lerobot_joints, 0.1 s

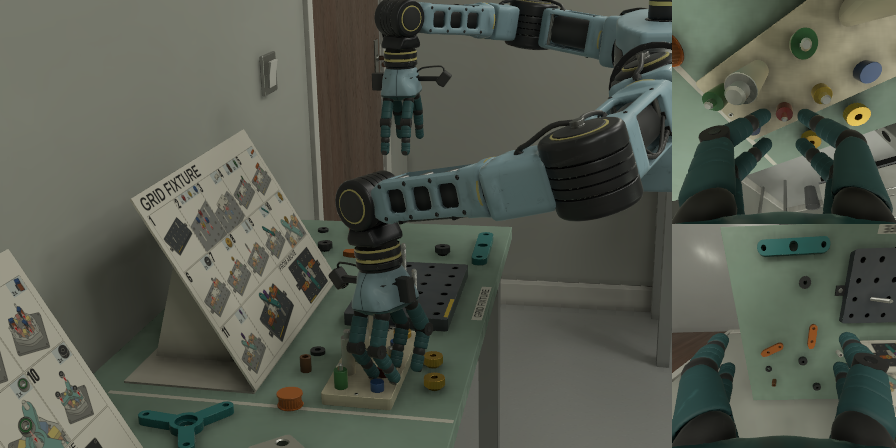R joints 96 45 -86 95 95 -97 -39, 498 -191 203, 0 0 -100, 0 100 0, 112, tips 19 -66 131, 19 66 131, -19 66 131, -19 -66 131. L joints 69 79 -86 108 -99 84 -90, 388 395 37, -12 7 -99, -49 -87 0, 27, tips 19 22 132, 19 -21 131, -19 -21 131, -19 21 131. Torso joints 732. Base. Camera 124 1513 596, 27 -91 -30, -96 -27 -5
{"right_j1.pos": 95.8, "right_j2.pos": 44.6, "right_j3.pos": -86.5, "right_j4.pos": 95.3, "right_j5.pos": 94.8, "right_j6.pos": -97.2, "right_j7.pos": -38.9, "right_grip.pos": 100, "right_thumb_x.pos": 18.6, "right_thumb_y.pos": -65.9, "right_thumb_z.pos": 131.2, "right_index_x.pos": 18.6, "right_index_y.pos": 65.7, "right_index_z.pos": 131.2, "right_middle_x.pos": -18.6, "right_middle_y.pos": 65.7, "right_middle_z.pos": 131.2, "right_ring_x.pos": -18.6, "right_ring_y.pos": -65.7, "right_ring_z.pos": 131.2, "left_j1.pos": 69.4, "left_j2.pos": 79.4, "left_j3.pos": -85.9, "left_j4.pos": 108.1, "left_j5.pos": -98.7, "left_j6.pos": 83.9, "left_j7.pos": -89.5, "left_grip.pos": 24, "left_thumb_x.pos": 18.6, "left_thumb_y.pos": 21.7, "left_thumb_z.pos": 131.5, "left_index_x.pos": 18.6, "left_index_y.pos": -21.5, "left_index_z.pos": 131.3, "left_middle_x.pos": -18.6, "left_middle_y.pos": -21.5, "left_middle_z.pos": 131.3, "left_ring_x.pos": -18.6, "left_ring_y.pos": 21.5, "left_ring_z.pos": 131.3, "t1.pos": 732.2, "forward.pos": 0.0, "left.pos": 0.0, "turn_left.pos": 0.0}

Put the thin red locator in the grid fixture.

{"right_j1.pos": 95.8, "right_j2.pos": 44.6, "right_j3.pos": -86.5, "right_j4.pos": 95.3, "right_j5.pos": 94.8, "right_j6.pos": -97.2, "right_j7.pos": -38.9, "right_grip.pos": 100, "right_thumb_x.pos": 18.6, "right_thumb_y.pos": -65.8, "right_thumb_z.pos": 131.2, "right_index_x.pos": 18.6, "right_index_y.pos": 65.7, "right_index_z.pos": 131.2, "right_middle_x.pos": -18.6, "right_middle_y.pos": 65.7, "right_middle_z.pos": 131.2, "right_ring_x.pos": -18.6, "right_ring_y.pos": -65.7, "right_ring_z.pos": 131.2, "left_j1.pos": 69.2, "left_j2.pos": 79.7, "left_j3.pos": -85.9, "left_j4.pos": 108.4, "left_j5.pos": -98.8, "left_j6.pos": 83.4, "left_j7.pos": -89.5, "left_grip.pos": 24, "left_thumb_x.pos": 18.6, "left_thumb_y.pos": 21.8, "left_thumb_z.pos": 131.6, "left_index_x.pos": 18.6, "left_index_y.pos": -21.8, "left_index_z.pos": 131.3, "left_middle_x.pos": -18.6, "left_middle_y.pos": -21.8, "left_middle_z.pos": 131.3, "left_ring_x.pos": -18.6, "left_ring_y.pos": 21.8, "left_ring_z.pos": 131.3, "t1.pos": 732.2, "forward.pos": 0.0, "left.pos": 0.0, "turn_left.pos": 0.0}
